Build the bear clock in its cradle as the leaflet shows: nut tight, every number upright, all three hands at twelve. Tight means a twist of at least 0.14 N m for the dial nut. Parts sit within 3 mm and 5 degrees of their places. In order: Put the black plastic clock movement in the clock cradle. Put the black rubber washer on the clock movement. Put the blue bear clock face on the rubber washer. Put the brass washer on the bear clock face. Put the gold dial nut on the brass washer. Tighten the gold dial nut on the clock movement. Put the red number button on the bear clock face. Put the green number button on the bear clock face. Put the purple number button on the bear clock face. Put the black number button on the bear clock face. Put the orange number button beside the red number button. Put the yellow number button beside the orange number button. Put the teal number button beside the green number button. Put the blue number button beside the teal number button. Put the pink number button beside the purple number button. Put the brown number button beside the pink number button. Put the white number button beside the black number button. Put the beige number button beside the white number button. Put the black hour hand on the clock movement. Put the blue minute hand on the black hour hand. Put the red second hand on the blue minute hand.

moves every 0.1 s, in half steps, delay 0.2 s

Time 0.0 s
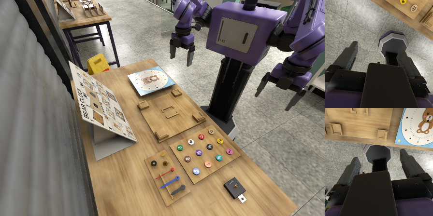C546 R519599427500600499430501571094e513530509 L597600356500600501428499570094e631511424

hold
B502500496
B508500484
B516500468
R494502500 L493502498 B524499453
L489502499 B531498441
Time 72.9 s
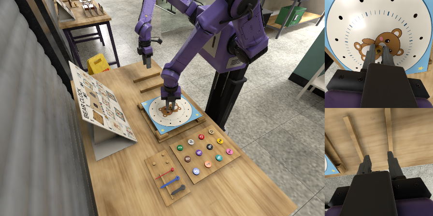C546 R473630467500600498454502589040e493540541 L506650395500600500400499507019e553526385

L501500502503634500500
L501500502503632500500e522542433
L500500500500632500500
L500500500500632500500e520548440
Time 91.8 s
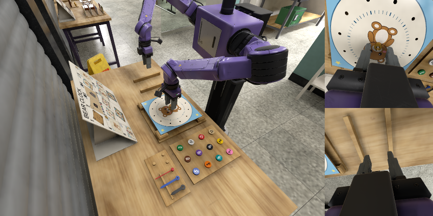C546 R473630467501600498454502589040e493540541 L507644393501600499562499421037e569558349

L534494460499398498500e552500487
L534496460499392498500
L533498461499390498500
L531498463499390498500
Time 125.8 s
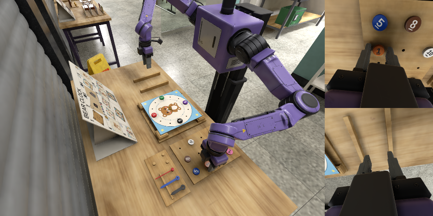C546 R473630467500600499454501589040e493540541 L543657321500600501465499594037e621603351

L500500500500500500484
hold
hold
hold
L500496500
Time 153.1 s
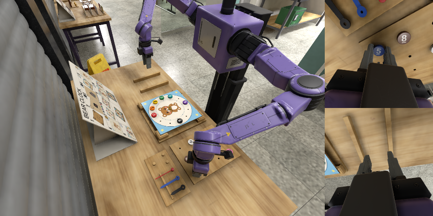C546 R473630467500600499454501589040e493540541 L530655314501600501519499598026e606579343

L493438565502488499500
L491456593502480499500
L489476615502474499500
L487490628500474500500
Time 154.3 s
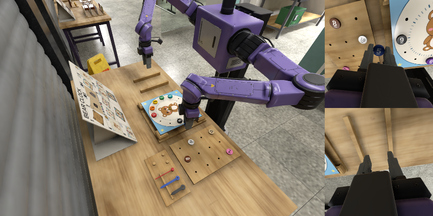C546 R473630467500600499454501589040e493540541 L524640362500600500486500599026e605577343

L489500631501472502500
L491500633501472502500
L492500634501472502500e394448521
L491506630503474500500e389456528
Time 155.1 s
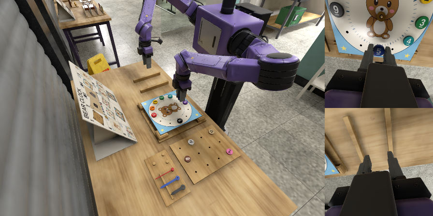C546 R473629467500600499454501589040e493540541 L520641406500600500456500590026e574561346

L500528518
hold
hold
L501502502
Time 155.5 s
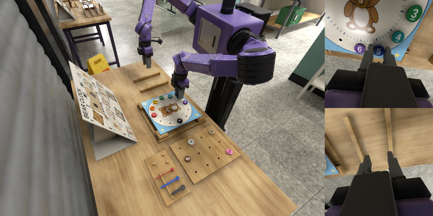C546 R473630467500600499454501589040e493540541 L519647415500600501452500588026e563560351

hold
hold
L498504501
L497506500
L497510500
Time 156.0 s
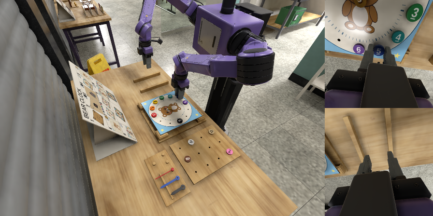C546 R473630467500600499454501589040e493540541 L519648415500600501452499588026e563560351

L498514501
L498518501
L500518500e496516498
L500514500e497512500
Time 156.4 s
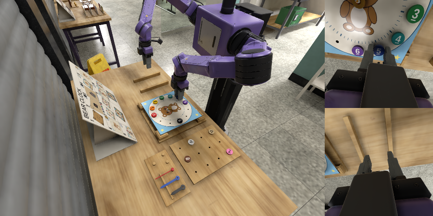C546 R473630467500600499454501589040e493540541 L519650415500600501452499588026e562561351

L500510500e499510498
L500508500
L499504498
hold
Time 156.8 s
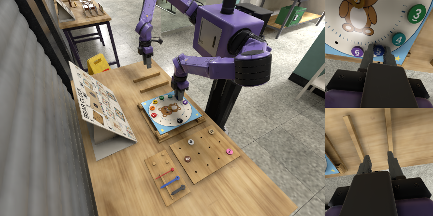C546 R473629467500600499454501589040e493540541 L519650415500600501452499588026e562562351

hold
hold
L499504498500502500515
L499504498500502500511
hold
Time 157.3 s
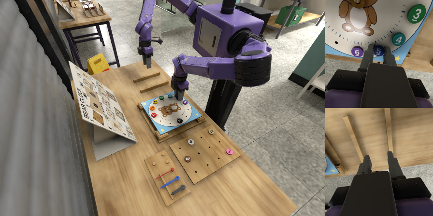C546 R473629467500600499454501589040e493540541 L519650415500600501452499588026e562562351

hold
hold
hold
hold
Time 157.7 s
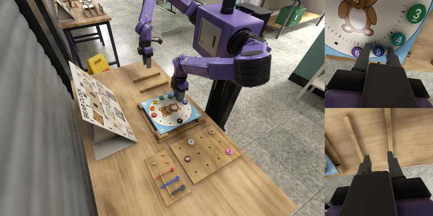C546 R473630467500600499454501589040e493540541 L519651415500600501453499588041e562562351

hold
L500486500
L500464500
L511450482500496500500
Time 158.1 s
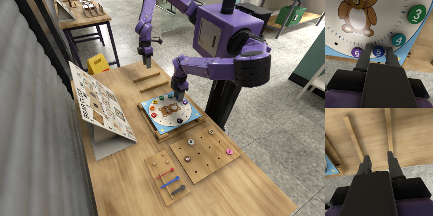C546 R473629467500600499454501589040e493540541 L519651415500600501453499588037e562562351

L532454454500490500500e579496472
L551470419500484500500e622526455
L566488395500478500500e655552453
L571500383500476500500e676576464
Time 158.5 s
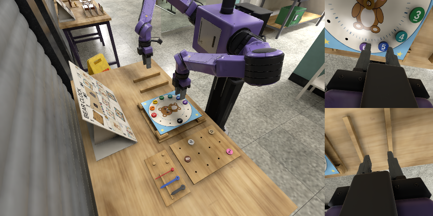C546 R473630467500600499454501589040e493540541 L521644411500600501450499587037e568560349

L573508383499474498500e681598483
L573508386499472498500
L573508386499472498500
L573506383499472498500
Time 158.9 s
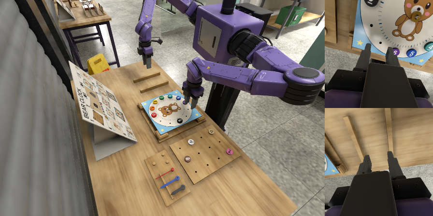C546 R473630467500600499454501589040e493540541 L533643391499600502438498579037e597571342

L575506379497472497500
L575506379497472497500
L578508379497472497500
L578506379497472497500
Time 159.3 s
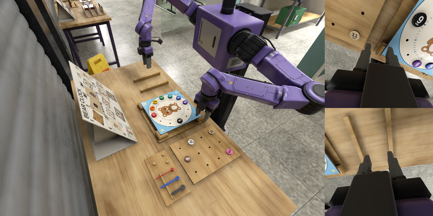C546 R473629467500600499454501589040e493540541 L545644372498600502426497568037e625593350

L579504381497472497500e558536564
L576508383497472497500e544530554
L573516389499474498500e532530546
L562528407499480498500e520526535
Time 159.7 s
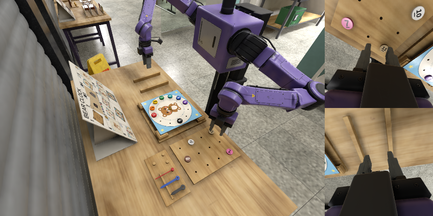C546 R473629467500600499454501589040e493540541 L558644352499600501417498555037e639602363

L547542432e511528528
L528542459e503524519
L513528481499498498500e499518511
L505512493e498508504
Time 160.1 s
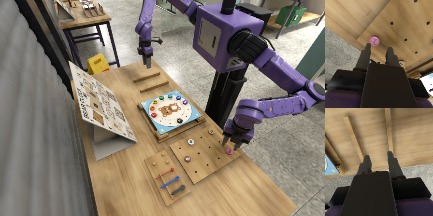C546 R473630467500600499454501589040e493540541 L568650337499600501411498546037e644607370

hold
hold
hold
L502510499
L502520499
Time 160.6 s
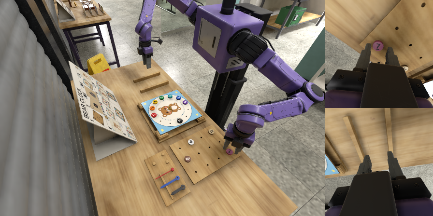C546 R473630467500600499454501589040e493540541 L569652335499600501411499545037e644609371

L502528499
L502528499
L502520499
hold
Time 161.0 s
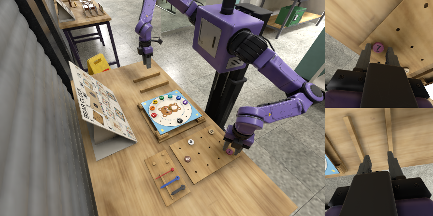C546 R473630467500600499454501589040e493540541 L569655335499600501411499545037e644610372

hold
L500500500500502500500
hold
hold
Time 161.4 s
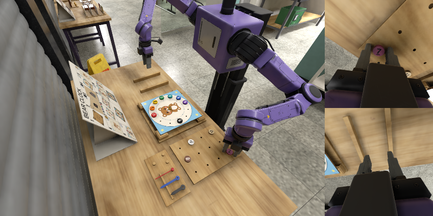C546 R473630467500600499454501589040e493540541 L569657335499600501411499545037e644611373

hold
L500500500500500500484
hold
hold
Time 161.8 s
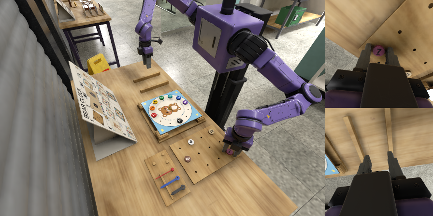C546 R473630467500600499454501589040e493540541 L569657335499600501411499546037e644611373

hold
L498486501
L498462501500500500490e501486492
L493438514500502500500e498474483
L481426533500506500500e500462476
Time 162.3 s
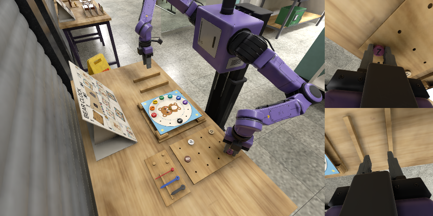C546 R473630467500600499454501589040e493540541 L569656335499600501411499546026e644611372

L463436561500514500500e495460470
L446458587500524500500e485466465
L433480606502532499500e470474457
L427496614502536499500e457474447
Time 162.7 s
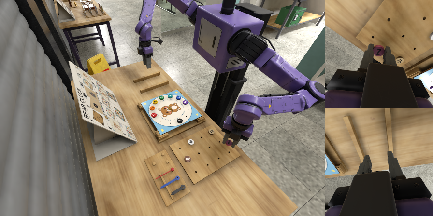C546 R473630467500600499454501589040e493540541 L566646339499600500413499549026e644605369

L421500616500536500500e442468436
L421500619501536502500e424456428
L419498620501536502500e405442421
L419498620501538502500
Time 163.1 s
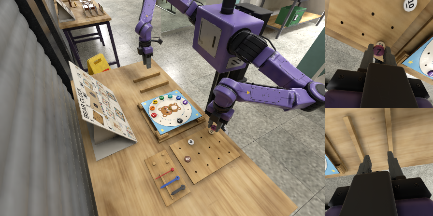C546 R473630467500600499454501589040e493540541 L552644360500600500426500567026e637600360

L421500619501538502500
L422502618501536502500
L433512606503530500500
L447524583504520502500
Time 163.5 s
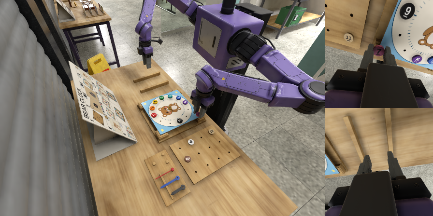C546 R473629467500600499454501589040e493540541 L539644381501600500442501581026e618587346

L466528553504512502500
L484520527
hold
hold
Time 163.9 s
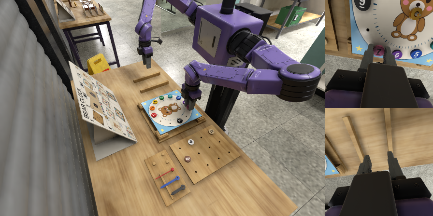C546 R473630467500600499454501589040e493540541 L530647394501600501452500588026e593569342

hold
hold
L499502498
L497506497
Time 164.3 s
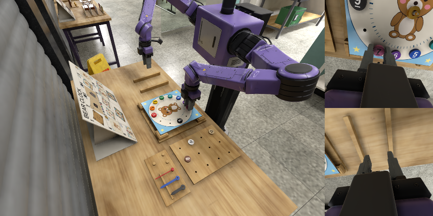C546 R473630467500600499454501589040e493540541 L530648395500600501452499588026e591568342

L497510497
L499512498
L500516500
L500518500
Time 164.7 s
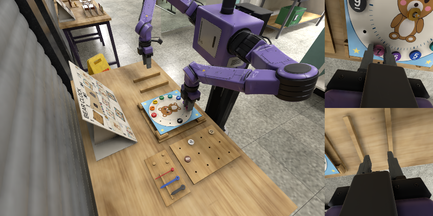C546 R473630467500600499454501589040e493540541 L530649394500600501452499588026e591568342

hold
L500516500500500500500
L497504500
L497502500
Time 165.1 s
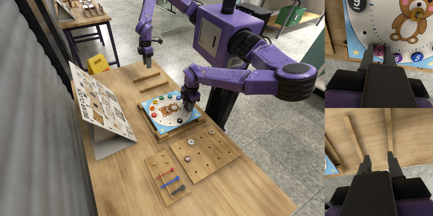C546 R473629467500600499454501589040e493540541 L530651394500600501452499588026e590569342

L499500498
hold
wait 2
L497500500500500500515
L497500500500500500511
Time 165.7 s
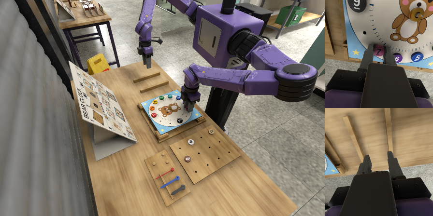C546 R473630467500600499454501589040e493540541 L530651394500600501452499588026e591569342

hold
hold
L501486502
L501464502
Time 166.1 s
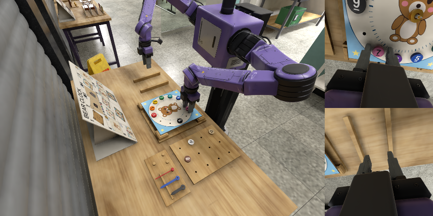C546 R473630467500600499454501589040e493540541 L530651394500600501452499588037e590569342

L498452483500502500500
L494456450500506500500
L489472414500510500500
L485492388500516500500
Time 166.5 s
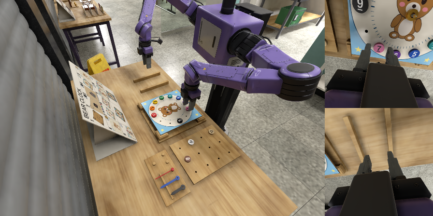C546 R473630467500600499454501589040e493540541 L530645393500600501453499588037e593568342

L486504374499518498500
L487510369499520498500
L488508367499522498500
L489506369499522498500
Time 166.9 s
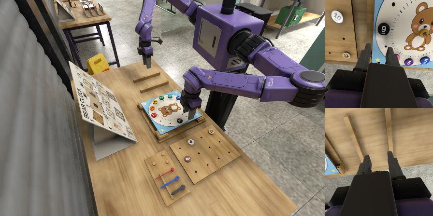C546 R473630467500600499454501589040e493540541 L527643374500600502461499592037e603575342

L490504366498522501500
L489506362498520501500
L486510364497520500500
L484516371497518500500
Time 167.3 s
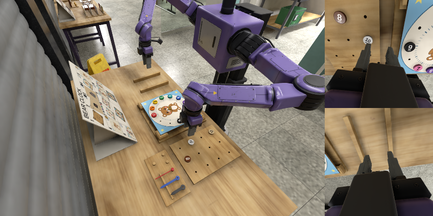C546 R473630467500600499454501589040e493540541 L526644352500600502473498596037e608579343

L485526394497514500500
L490538424
L495540454497504500500
hold
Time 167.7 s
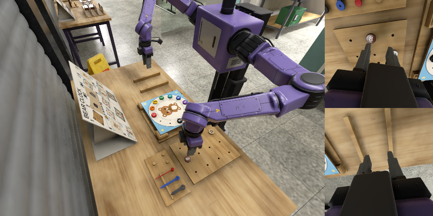C546 R473630467500600499454501589040e493540541 L523647333501600502482498598037e605576343

hold
hold
hold
L500512500
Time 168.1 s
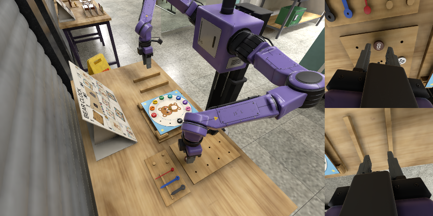C546 R473630467500600499454501589040e493540541 L523652327501600501484499599037e602575342

L500524500
L500532500e493504498
L499528498e493508498
L499520498e497506500
hold
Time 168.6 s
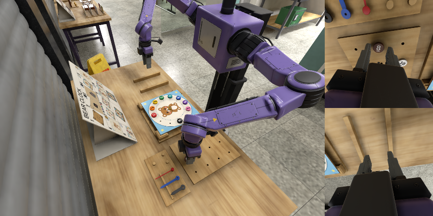C546 R473630467500600499454501589040e493540541 L523655327501600501484499599037e601575342

L500502500
hold
hold
L500500500500498500484
hold
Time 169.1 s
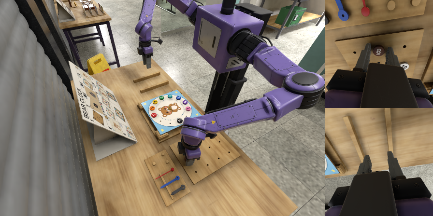C546 R473630467500600499454501589040e493540541 L523657327501600501484499599037e600576342

hold
hold
L498486501
L500464503500500500490
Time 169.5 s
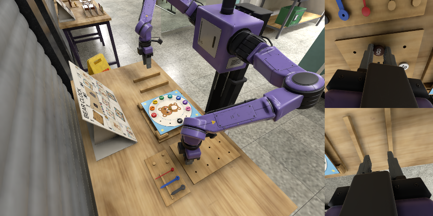C546 R473630467500600499454501589040e493540541 L523657327501600501483499599027e600576342

L499440514
L502428533500498500500
L504434560500492500500
L509456593500484500500
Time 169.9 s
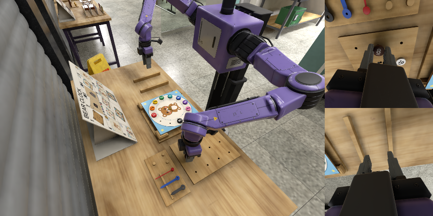C546 R473630467500600499454501589040e493540541 L522651328500600501483499598026e602576342

L510478616502478499500
L511492631502476499500
L512498636502476499500
L513502637502476499500
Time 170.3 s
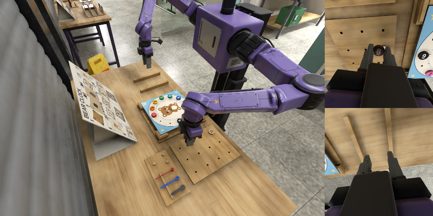C546 R473630467500600499454501589040e493540541 L524643343500600500474500596026e607578343

L513502637503476500500
L513504640503474500500
L511512626503478500500
L509524598
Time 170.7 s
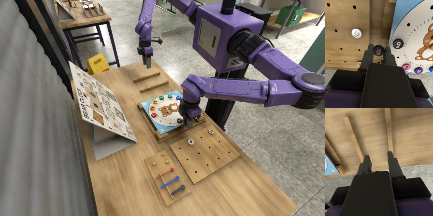C546 R473630467500600499454501589040e493540541 L525643366500600500460500592026e605577343

L506528561
L503520531
L502510511501498502500
hold
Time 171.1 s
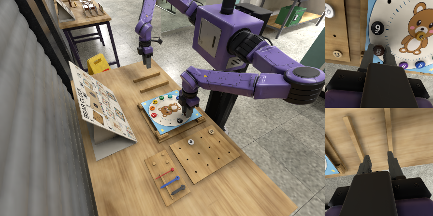C546 R473630467500600499454501589040e493540541 L526647382500600501453499588026e598571342

hold
hold
L500504500
L500506497
L502510496
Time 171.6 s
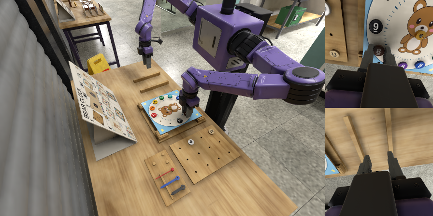C546 R473630467500600499454501589040e493540541 L526648383500600501452499588026e597571342

L502512496
L502516499
L500518500
L500514500
